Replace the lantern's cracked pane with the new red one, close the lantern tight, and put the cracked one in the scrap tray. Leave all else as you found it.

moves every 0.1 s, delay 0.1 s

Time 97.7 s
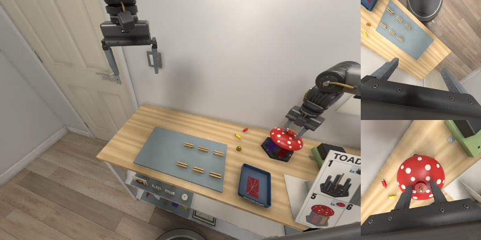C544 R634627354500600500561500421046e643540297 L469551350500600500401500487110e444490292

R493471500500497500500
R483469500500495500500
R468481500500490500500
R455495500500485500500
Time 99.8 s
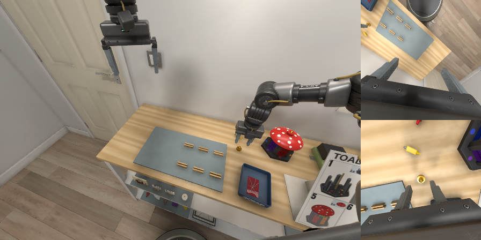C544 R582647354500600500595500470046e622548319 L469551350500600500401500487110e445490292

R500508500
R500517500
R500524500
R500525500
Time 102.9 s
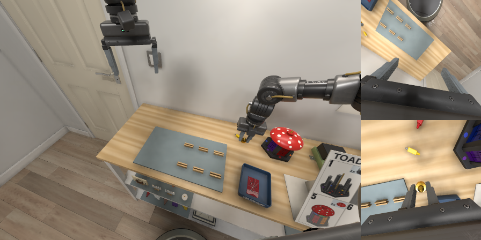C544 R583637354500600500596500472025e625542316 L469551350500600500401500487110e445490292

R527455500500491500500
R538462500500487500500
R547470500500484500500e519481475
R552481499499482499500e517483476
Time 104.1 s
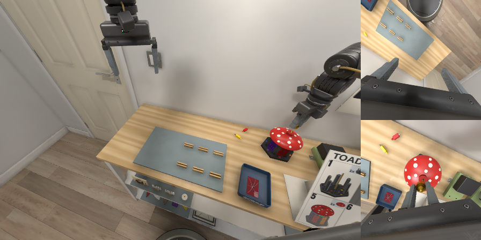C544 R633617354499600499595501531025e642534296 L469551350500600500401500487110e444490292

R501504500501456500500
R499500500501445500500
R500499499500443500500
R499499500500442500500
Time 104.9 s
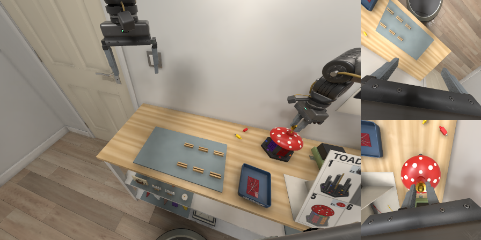C544 R634619354500600500504500600025e642533296 L469551350500600500401500487110e444490292

hold
R500499500500500500500
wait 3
R499504499
R499508499
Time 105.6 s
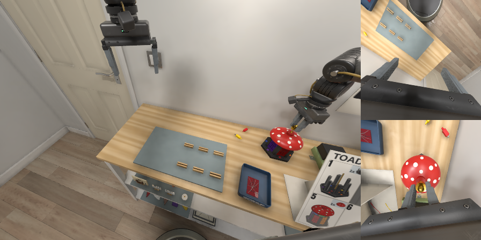C544 R634619354500600500503500600025e642533296 L469551350500600500401500487110e444490292

R500510499
R500509500
R500508500
R500507500
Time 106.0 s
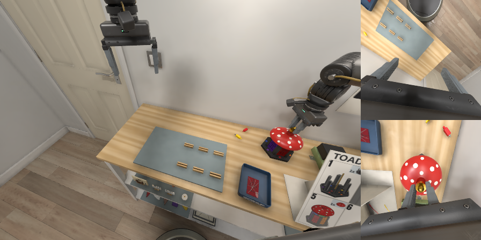C544 R633623354500600500503500600025e642535297 L469551350500600500401500487110e444490292

hold
hold
hold
R500501500500508500500
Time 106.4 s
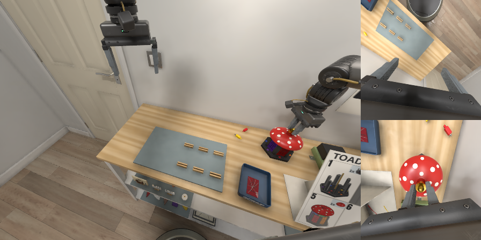C544 R634624354500600500503500600025e642535297 L469551350500600500401500487110e444491292

R500502500500518500500
R500502500500535500500
R500502500500549500500
R500502500500556500500
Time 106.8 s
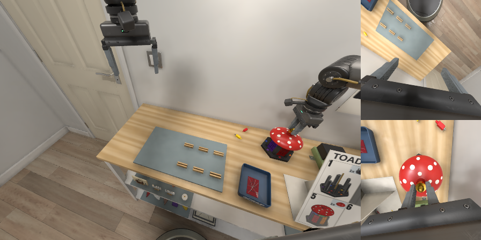C544 R634624354500600500537500593025e643537297 L469551350500600500401500487110e444491292

R500502500500557500500
R499502500500558500500
R499501500500559500500
R499501500500558500500
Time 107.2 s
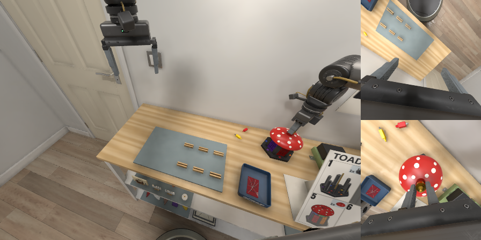C544 R634624354500600500593500537025e643540297 L469551350500600500401500487110e444490292

R499501500500558500500e501504500
R499501500500559500500
R499501500500558500500
R499501500500559500500
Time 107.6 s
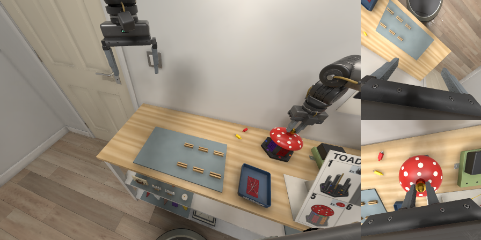C544 R634624354500600500594500467025e644542297 L469551350500600500401500487110e444491292

R499501500500558500500e500498499
R499501500500559500500
R499501500500558500500
R499501500500558500500e501502499
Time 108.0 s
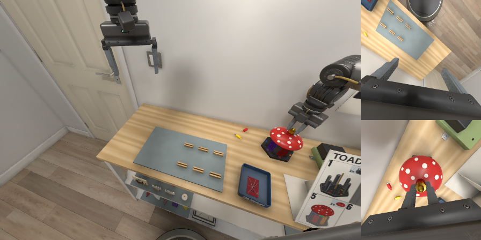C544 R634624354500600500530500405025e644543296 L469551350500600500401500487110e444490292

R499501500500558500500e499495500
R499501500500559500500
R499501500500558500500
R499501500500559500500e501502499
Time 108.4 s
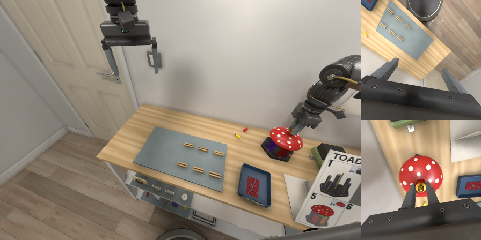C544 R634624354500600500451500413025e644542296 L469551350500600500401500487110e444491292

R499501500500558500500e500497499
R499501500500558500500
R499501500500558500500
R499501500500558500500e500500500
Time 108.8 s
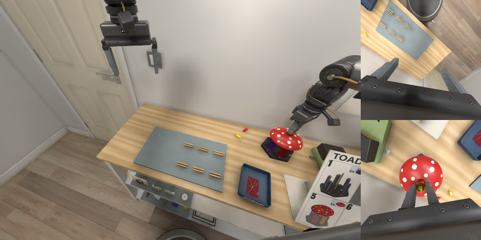C544 R634624354500600500403500477025e644543296 L469551350500600500401500487110e444491292

R499501500500558500500e499496500
R499501500500558500500
R499501500500554500500
R499501500500534500500
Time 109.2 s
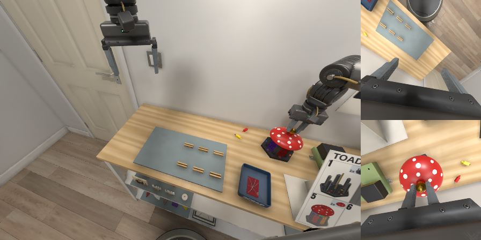C544 R634624354500600500412500547025e644542296 L469551350500600500401500487110e444491292

R499501500500514500500
hold
hold
R499501500500499500514
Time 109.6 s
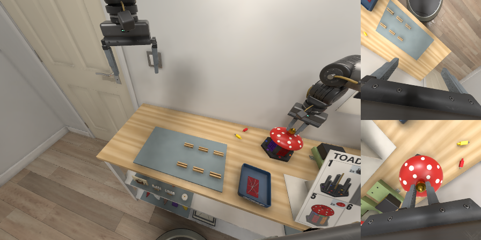C544 R634624354500600500431500572025e644543296 L469551350500600500401500487110e444490292

R499501500500499500508
hold
hold
R500499500500496500500
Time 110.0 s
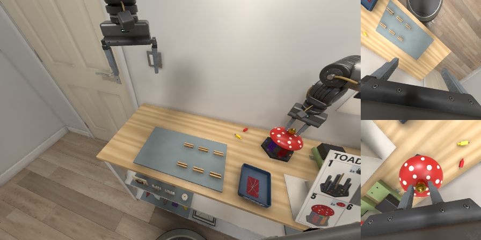C544 R633624354500600500430500572033e644543296 L469551350500600500401500487110e444490292

R500499500500477500500e499495500
R500500500500456500500
R500500500500444500500
R500500499500442500500
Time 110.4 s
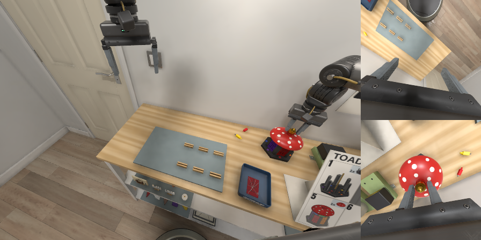C544 R634624354500600500407500538033e644542296 L469551350500600500401500487110e444490292

R500499500500442500500e499492499
R500499500500441500500
R499499500500442500500
R499500500500442500500
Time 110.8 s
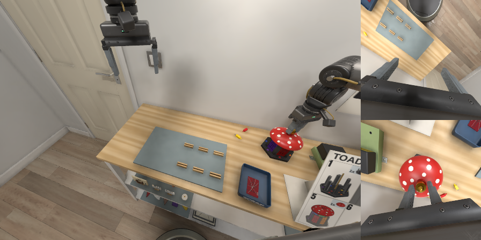C544 R634624354500600500410500457033e643540296 L469551350500600500401500487110e444491292

R500500500500442500500e498494501
R501500500500442500500
R500500500500441500500
R500500499500442500500
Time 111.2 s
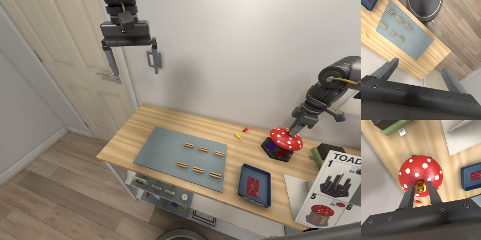C544 R634625354500600500460500408033e643538297 L469551350500600500401500487110e444491292

R500499499500442500500
R500499500500442500500
R499500500500441500500e500503501
R499500500500442500500
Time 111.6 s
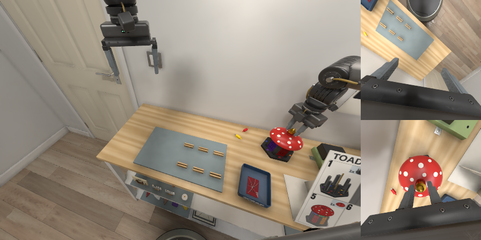C544 R634625354500600500550500413033e642537297 L469551350500600500401500487110e444491292

R500500500500441500500
R500499500501442500500e501500499
R500500500500442500500
R500500499500442500500
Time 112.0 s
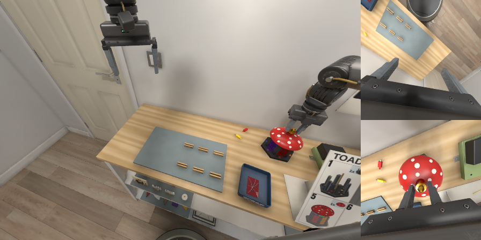C544 R633624354500600500595500468033e642537297 L469551350500600500401500487110e444491292

R500499500500441500500e500501500
R500500500500441500500
R500500500500442500500
R499499500500442501500e500501501
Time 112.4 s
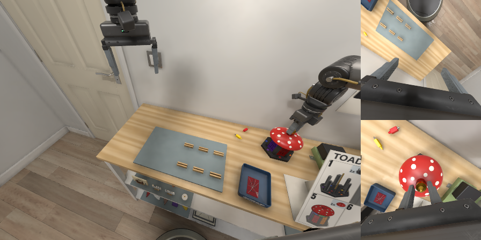C544 R634624354500600500582500557033e642537296 L469551350500600500401500487110e444490292

R499500500500442500500
R500500500500444500500
R500499500500456500500
R500499500500472500500
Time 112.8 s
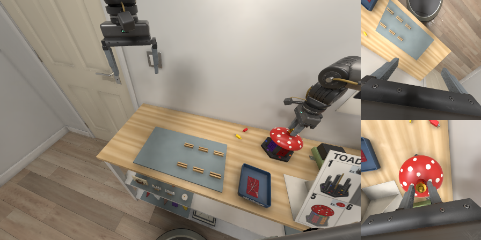C544 R634624354500600500517500599033e642537297 L469551350500600500401500487110e444491292

R500500499500487500500
hold
R500500499500499500500
R500500500500500500467
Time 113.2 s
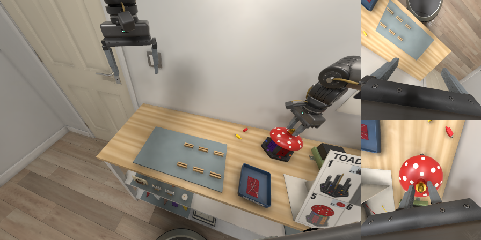C544 R634624354500600500499500600033e642536296 L469551350500600500401500487110e444491292

hold
hold
hold
R499499500500501500500
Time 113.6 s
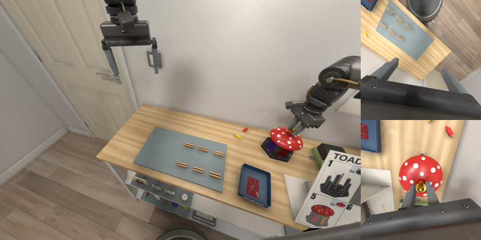C544 R634624354500600500499500600025e642537296 L469551350500600500401500487110e444491292

R499500500500508500500
R499500500500518500500
R499500500500533500500
R499500500500546500500
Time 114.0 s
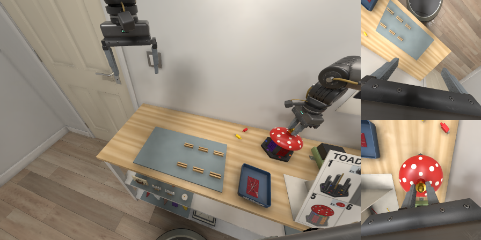C544 R634624354500600500524500597025e643537297 L469551350500600500401500487110e444491292

R499500500500553500500
R499500500500555500500e501502499
R499500500500555500500
R499500500500555500500
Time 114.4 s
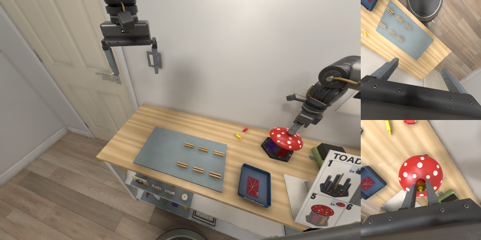C544 R634624354500600500584500554025e643539297 L469551350500600500401500487110e444491292

R499500500500554500500
R499500500500555500500
R499500500500555500500
R499500500500555500500
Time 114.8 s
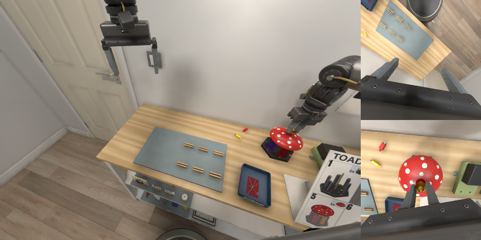C544 R634624354500600500598500480025e644542296 L469551350500600500401500487110e444491292

R499500500500555500500e501502499
R499500500500554500500
R499500500500555500500e499498501
R499500500500555500500
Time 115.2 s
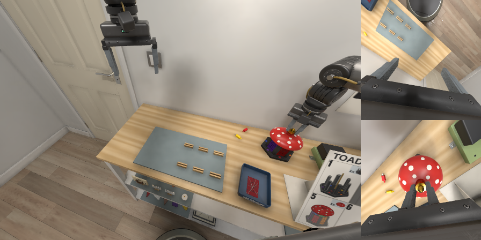C544 R634625354500600500555500417025e644542296 L469551350500600500401500487110e444491292

R499500500500554500500e500500500
R499500500500555500500
R499500500500556500500e499498501
R499500500500555500500
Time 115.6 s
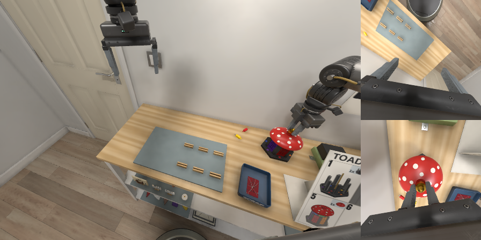C544 R634625354500600500481500402025e644543296 L469551350500600500401500487110e444491292

R499500500500554500500
R499500500500554500500e500500500
R499500500500554500500e499495500
R499500500500554500500
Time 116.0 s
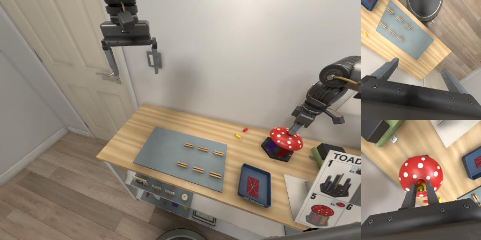C544 R634625354500600500418500443025e644542296 L469551350500600500401500487110e444491292

R499500500500555500500
R499500500500556500500e501502499
R499500500500555500500e499496500
R499500500500555500500
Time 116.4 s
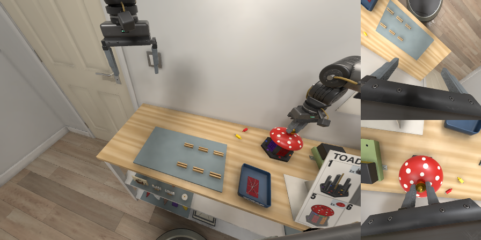C544 R634625354500600500402500517025e644542296 L469551350500600500401500487110e444491292

R499500500500555500500
R499500500500551500500
R499499500500533500500
R499499500500513500500
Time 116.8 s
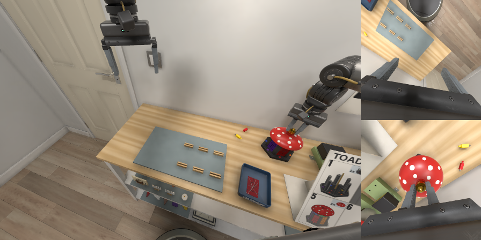C544 R633624354500600500431500572025e644543296 L469551350500600500401500487110e444490292

hold
hold
R499499500500500500514
R499499500500500500508
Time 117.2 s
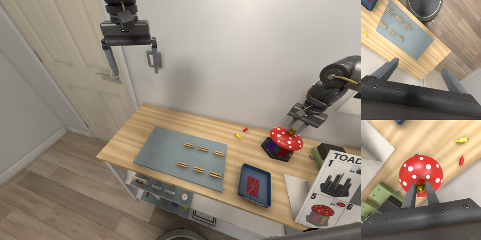C544 R633624354500600500435500576030e644544296 L469551350500600500401500487110e444490292

hold
hold
R501500499500496500500e500496499
R501500499500477500500e499494500
